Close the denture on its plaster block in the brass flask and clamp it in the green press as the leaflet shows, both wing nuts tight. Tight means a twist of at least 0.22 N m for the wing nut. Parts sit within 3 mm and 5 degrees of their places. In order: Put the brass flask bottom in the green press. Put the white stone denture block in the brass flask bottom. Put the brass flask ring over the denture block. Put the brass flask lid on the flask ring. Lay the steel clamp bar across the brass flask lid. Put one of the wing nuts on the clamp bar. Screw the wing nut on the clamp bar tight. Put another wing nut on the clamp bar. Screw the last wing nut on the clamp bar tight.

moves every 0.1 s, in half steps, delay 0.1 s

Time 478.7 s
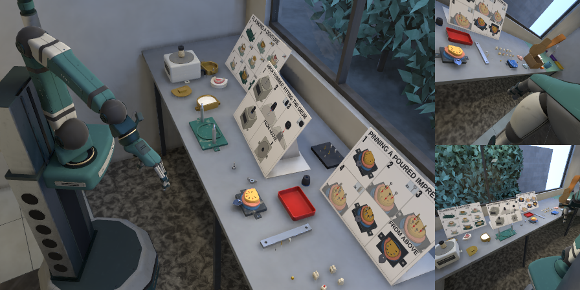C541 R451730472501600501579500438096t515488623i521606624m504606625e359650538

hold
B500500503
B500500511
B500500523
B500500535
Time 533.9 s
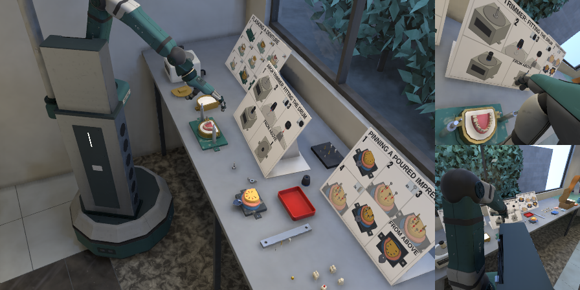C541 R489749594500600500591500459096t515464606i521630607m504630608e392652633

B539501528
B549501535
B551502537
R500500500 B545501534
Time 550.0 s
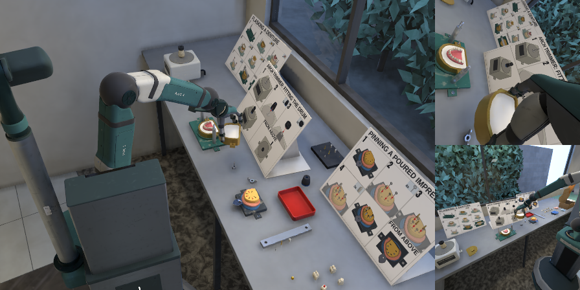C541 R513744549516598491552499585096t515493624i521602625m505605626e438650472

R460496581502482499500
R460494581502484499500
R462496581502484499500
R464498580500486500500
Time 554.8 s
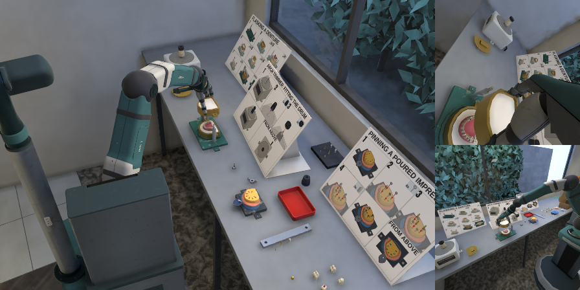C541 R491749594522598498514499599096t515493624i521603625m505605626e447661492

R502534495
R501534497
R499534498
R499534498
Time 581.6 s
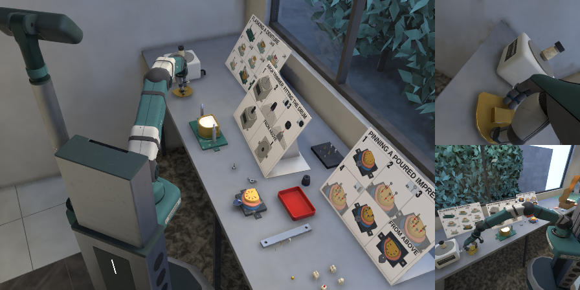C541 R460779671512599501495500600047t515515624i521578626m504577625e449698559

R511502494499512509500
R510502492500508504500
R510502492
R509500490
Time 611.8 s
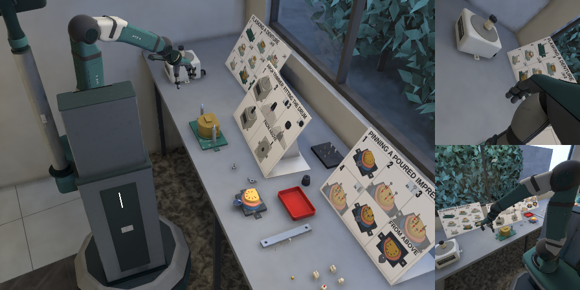C541 R467744630511599489553504585080t515500624i521594625m504594625e394648555

B461500500
B457500500
B454500500
B451500500
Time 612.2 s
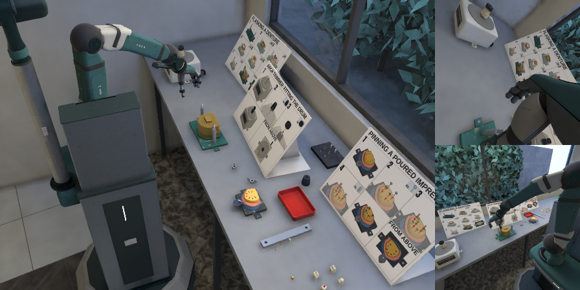C541 R473744614511599489553504585080t515500624i521594625m504594625e400648540

B448500500
B446500500
B443500500
B439500500
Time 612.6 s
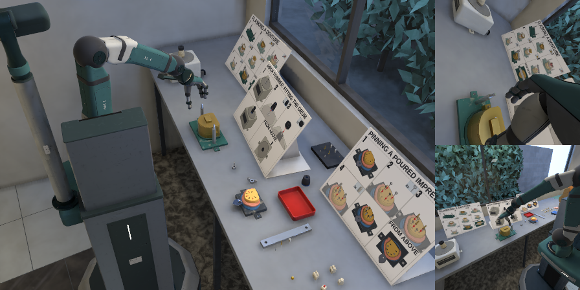C541 R481744592511599489553504585080t515500624i521594625m504594625e408648519

B437500500
B435500500
B433500500
B432500501
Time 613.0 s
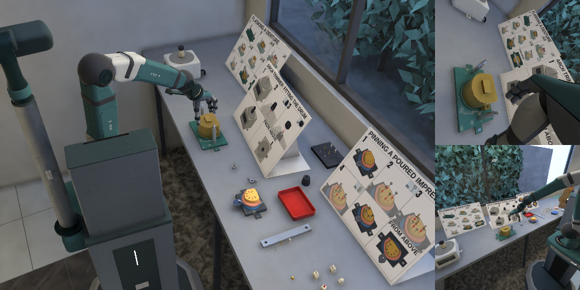C541 R491744566511599489553504585080t515500624i521594625m504594625e418648493

B430500501
B428500500
B427500500
B426500500
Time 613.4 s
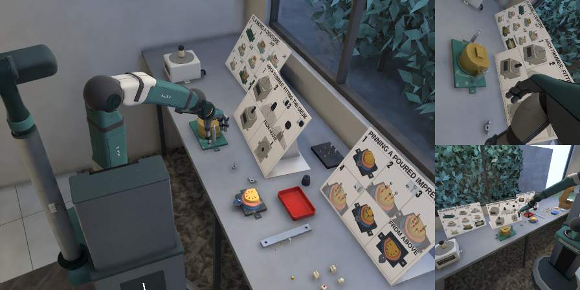C541 R503744537511599489553504585080t515500624i521594625m504594625e429648464

B426500500
B426500500
B425500500
B424500500
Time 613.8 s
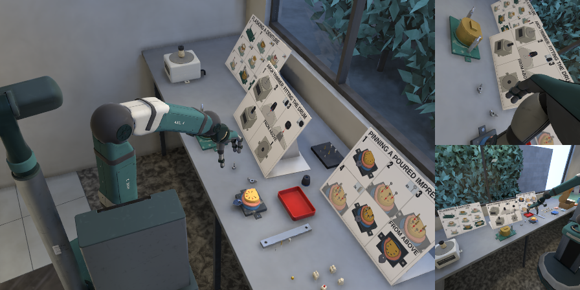C541 R514744507511599489553504585080t515500624i521594625m504594625e441648434

B425500500
B426500500
B426500500
B426500500
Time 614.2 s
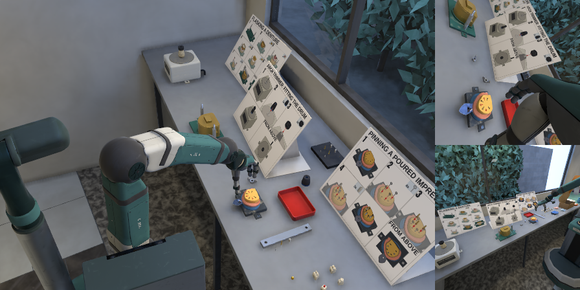C541 R526744476511599489553504585080t515500624i521594625m504594625e453648403

B427500500
B429500500
B431500500
B433500500
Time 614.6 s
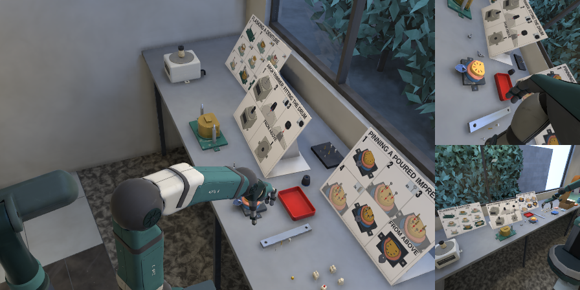C541 R538744446511599489553504585080t515500624i521594625m504594625e465648373

B434500500
B436500500
B438500500
B440500500
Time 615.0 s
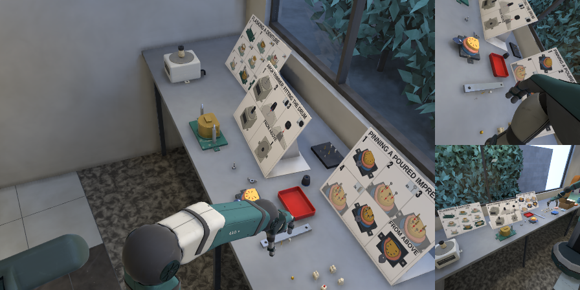C541 R548744420511599489553504585080t515500624i521594625m504594625e475648346

B443500500
B447500500
B450500500
B452500500
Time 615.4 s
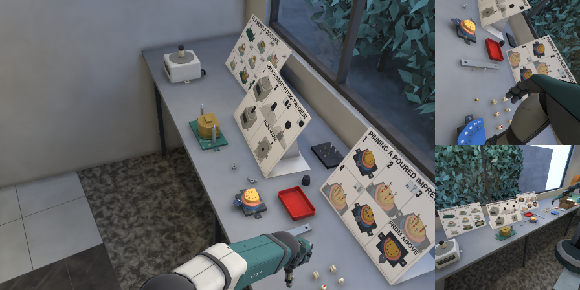C541 R557744397511599489553504585080t515500624i521594625m504594625e484648323

B455500500
B459500500
B463500500
B467500500
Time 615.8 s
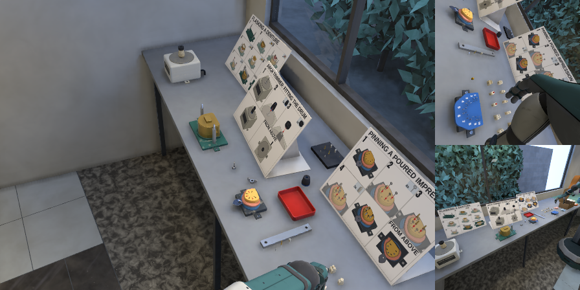C541 R564744379511599489553504585080t515500624i521594625m504594625e491648304

B470500500
B474500500
B478500500
B482500500
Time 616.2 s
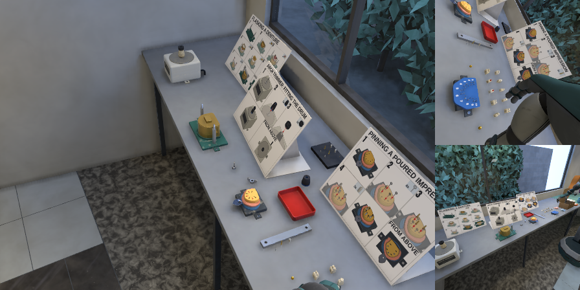C541 R568744367511599489553504585080t515500624i521594625m504594625e496648292

B485500500
B489500500
B494500500
hold
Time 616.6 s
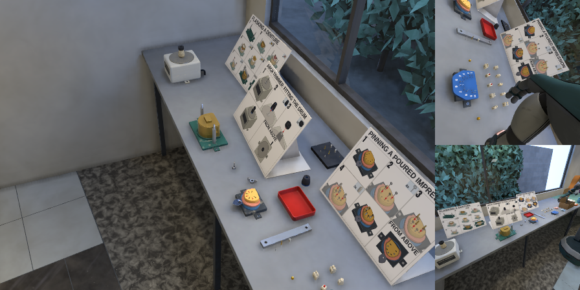C541 R570744362511599489553504585080t515500624i521594625m504594625e499648286

hold
hold
hold
R491500521500494500500
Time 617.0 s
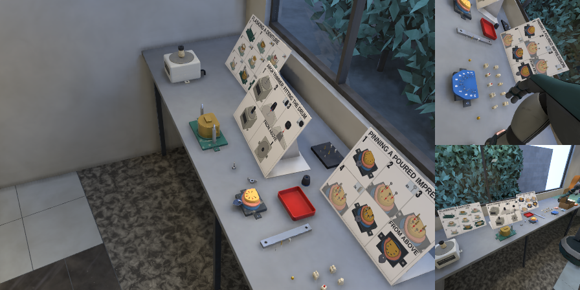C541 R570744362511599489553504585080t515500624i521594625m504594625e499648285

R478502545497486499500
R471504564497478499500
R465506577497476499500
R463508582497476499500
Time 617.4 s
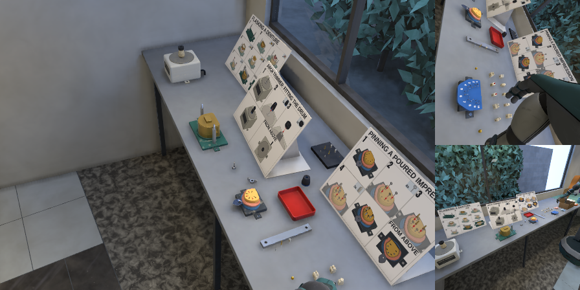C541 R566744372513599489542505590080t515500624i521594625m504594625e501649289

R460510581497476499500
R458516582497476497500
R459520584497476497500
R462522585497478497500
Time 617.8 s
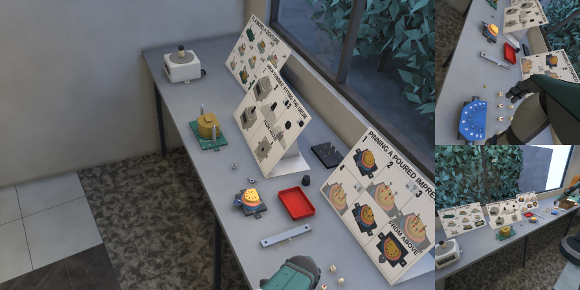C541 R558747389517598488525507596080t515500624i521594625m504594625e506650299

R463524584497478497500
R463528582497478497500
R463532582497480497500
R466534581497482497500
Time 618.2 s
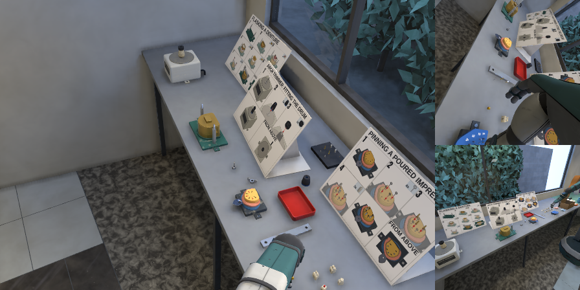C541 R551753407520597488509511599080t515500624i521594625m504594625e510654312

R468536578497482497500
R468540578497482497500
R471544577497482497500
R484552572497486497500
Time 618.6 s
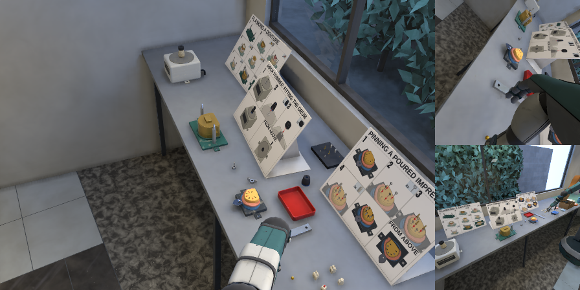C541 R545761424524596487496514599080t515500624i521594625m504594625e512662327

R497556565497488497500
R506550551499492496500
R509540535499494498500
R504522518
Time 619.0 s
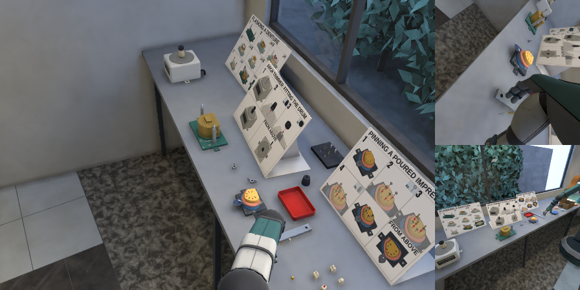C541 R545772437527595486488517598080t515500624i521594625m504594625e514673341

R500508506
hold
hold
R500500500500500500500
R502502499
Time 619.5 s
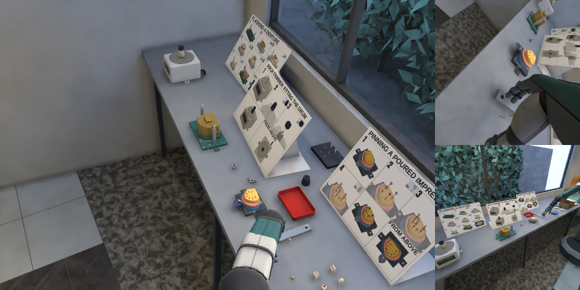C541 R545774438528595487488517598080t515500624i521594625m504594625e515676343

R502506499
R500508500
R499506498
R499506498
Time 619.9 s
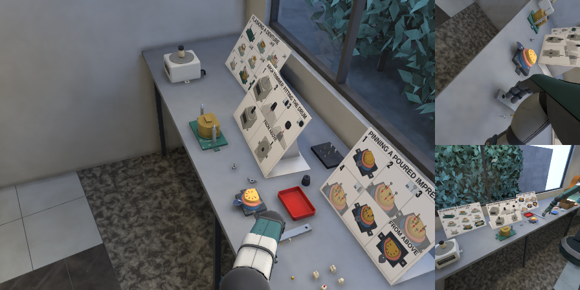C541 R545775438528595487488517598080t515500624i521594625m504594625e515676344

R500506500
R500506500
R500504500
R500506500
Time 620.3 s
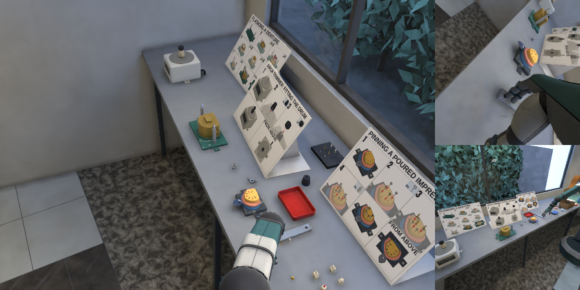C541 R545776438528595487488517598080t515500624i521594625m504594625e515677344

R500506500
R500506500
R500506500
hold
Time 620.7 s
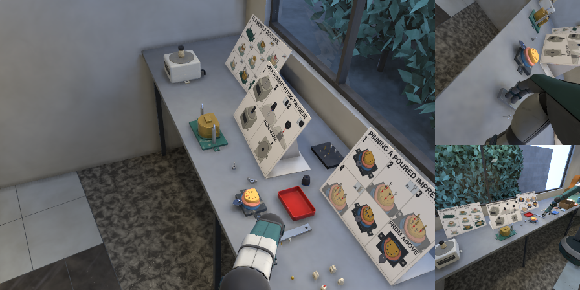C541 R545777438528595487488517598080t515500624i521594625m504594625e515677344

hold
R502504499
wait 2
R501504504
R499506509
R495506515498498501500i501503500
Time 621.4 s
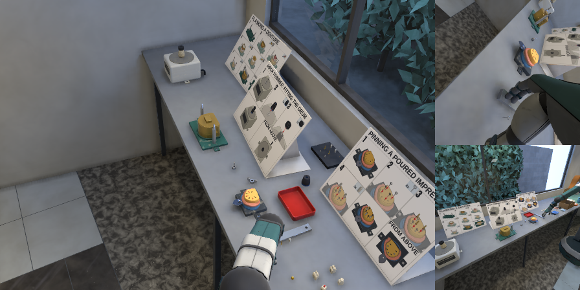C541 R545777439528595487488517598078t515500624i521591625m504594625e515677345

R492506518498496501500
R492506518i501505500
R494506519500498500500i501505500
R493504520500498500500
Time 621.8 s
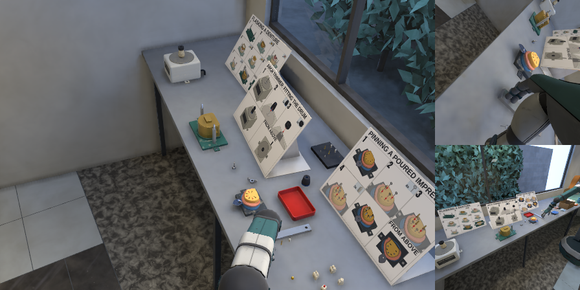C541 R543778443528595488486517598079t515500624i521593626m504594625e515680347

R493504520498496501500i501504499
R493504520i502503499
R493504520
R491504521500498500500i502503499
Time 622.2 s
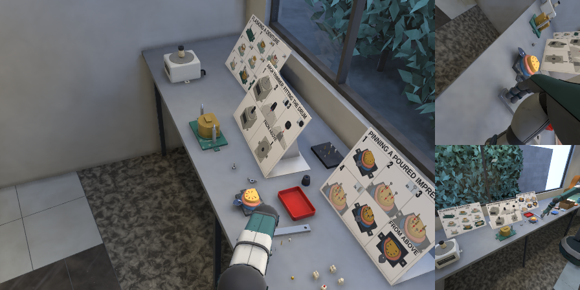C541 R542778447528595488484517597080t515500624i521595625m504594625e514683349

R491504521500496500500
R492504518i501502500
R492504518498498501500
R490504519498496501500
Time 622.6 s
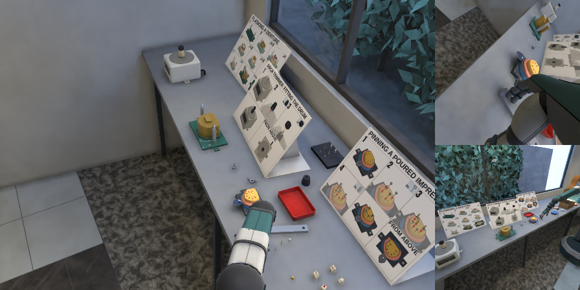C541 R540778451528595489483516597080t515500624i521594625m504594625e514685351

R491504521
R491504521
R490504519500498500500
R490504519500496500500
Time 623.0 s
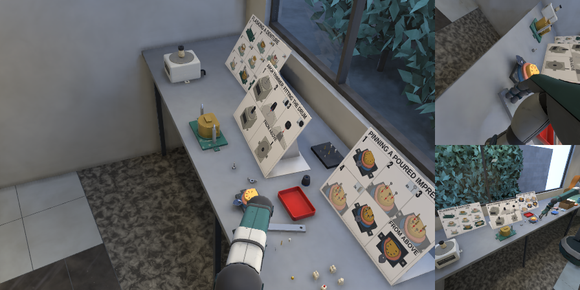C541 R538778455528595489481517597079t515500624i521594626m504594625e513689354

R490504519m500501500
R491504516498498501500
R494504513
Ri501503499
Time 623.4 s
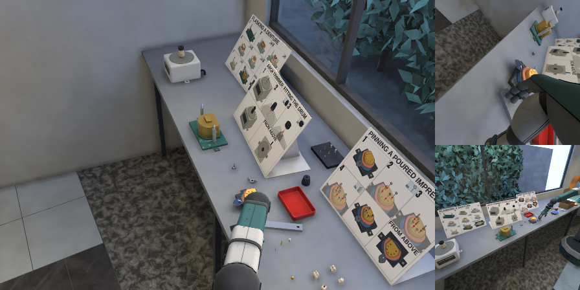C541 R536778459528595489480517597079t515500624i521594626m504594625e513692356

R499504503
Ri501504499
hold
Rt500501500m500499500
R499500498
R501496497500502500500
R501490497501504502500
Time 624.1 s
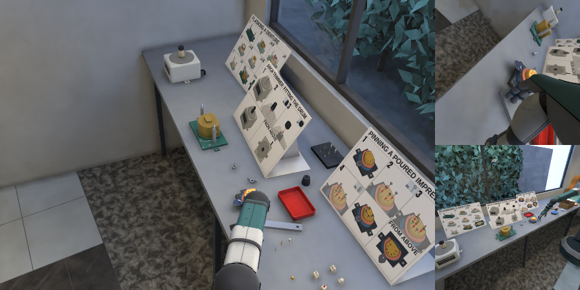C541 R536778459528595489480517597079t515500624i521594625m504594625e512693356

R501486497501504502500i501501500
R500488496501504502500i500498500
R501490497501504502500t500508500i499492500m500494500
R505492502501508504500t500514500i499486500m500488500
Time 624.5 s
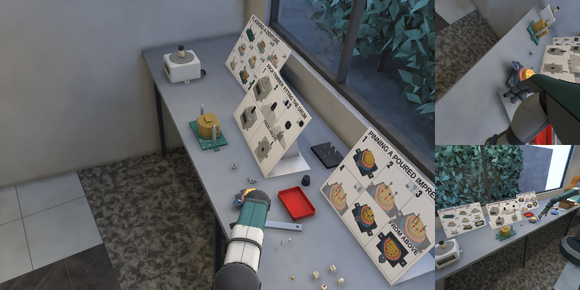C541 R536775459527596489482516597079t515500624i522596625m504593625e512691355

R512496508502512506500t500513500i499486500m500488500
R518498513503516507500t500512500i500486500m500488500
R520496514505520509500t500502500i500497500m500499500
R522496513508522510500t501512499i500492500m500497499
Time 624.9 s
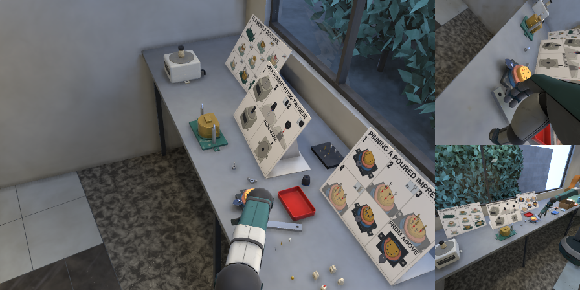C541 R538774460522597489490514599050t515515624i521580625m504580625e514693356

R522498513508522510500t500502500i500496500m500495500
R523498515508520510500t500502500m500495500
R524500512508520510500t500499500m500500501
R526500512510520509500t501513498i500492499m500498499
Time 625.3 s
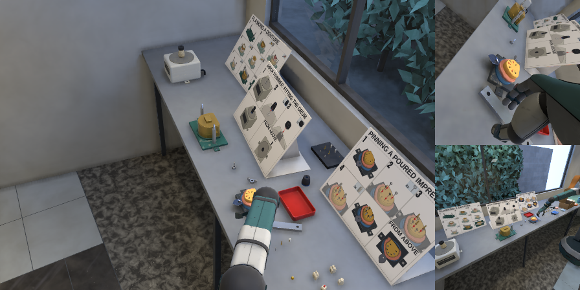C541 R542774463513599491506508599039t515520624i521574625m504575625e516695357

R525500510510520509500t500499500i500501500m500499500
R527508509510520509500t500506499i500496499m500495499
R527514509512520508500t499494501i500504501m500500501
R524518508511516507500t500496501
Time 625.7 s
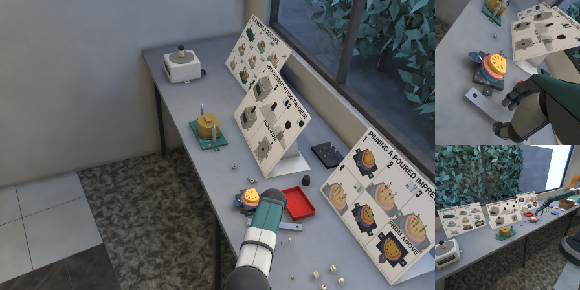C541 R547774466505600496521502598033t515524623i521571625m504574625e518697357

R517514506508512505500
R510508503505506502500
Rt500499500
hold
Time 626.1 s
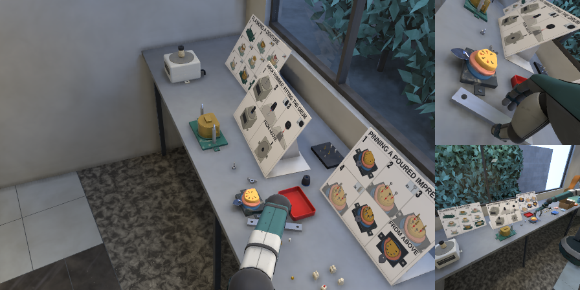C541 R551777468501600502530498595038t515521624i521573625m504574626e520699357

hold
R500504500
R500508500
R500510500
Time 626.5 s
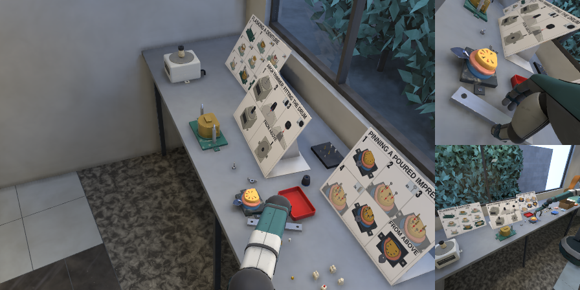C541 R551778468501600503530497595039t515520624i521573625m504574626e520699357

R498510501
R498512501
R498512501498500501500
R500510500
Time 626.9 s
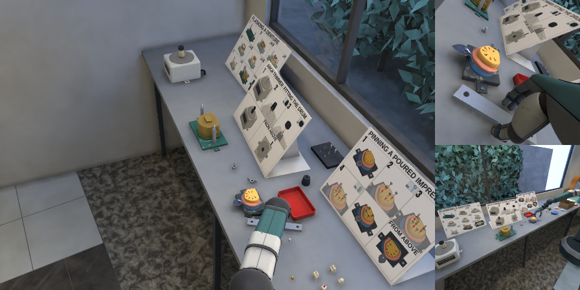C541 R551780468501600502530498595039t515520624i521573625m504574626e520700358

R500506500t500504500i500496500m500495500
R499502498t500508499i500494499m500496499
R498500494t500504500i500496500m500496500
R497500493t501510498i500493499m500496499
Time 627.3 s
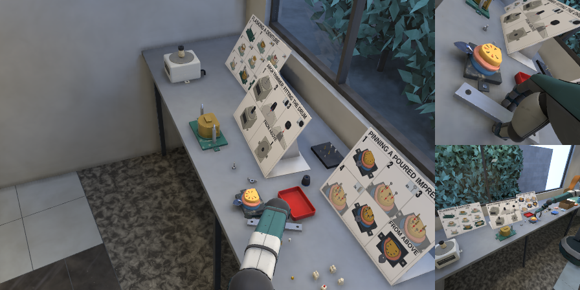C541 R551782467501600502530498595030t515525624i521569625m504571625e520701358

R498500488t502518495i499488497m500492498
R498500488t500498500i500501500m500499499
R500500487t499494502i500504501
R500500489t499493502
